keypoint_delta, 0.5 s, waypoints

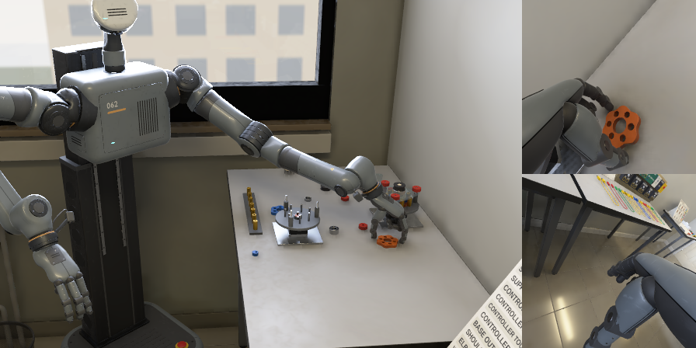R -430 814 1123, 0 100 0, 71 0 -71, 96, tips 17 -13 122, 29 106 123, 6 107 125, -18 107 121. L 395 865 1530, -1 100 0, -98 -1 21, 43, tips 17 -5 124, 27 -86 125, 6 -44 73, -13 -40 65. Base. Camera 883, 1 40 92, 100 -1 0

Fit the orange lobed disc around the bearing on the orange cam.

R500500500t500500500i500500500 L500504500497499501506499499t500500500i500498500m500500502r500500502 B500500500
